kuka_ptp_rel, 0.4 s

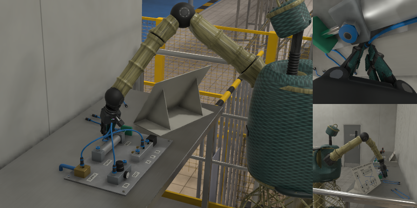R joints 129 12 24 98 -71 -49 -63, 825 -194 36, 22 -32 -92, 84 54 1, 14. Torso joints 638. Base. Camera 526 1764 1036, 3 -92 -40, -100 -5 3

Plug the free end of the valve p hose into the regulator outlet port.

PTP_REL {A1 1.11, A2 0.00, A3 0.35, A4 0.43, A5 0.78, A6 -0.67, A7 -0.41}
GRIP(0.0)
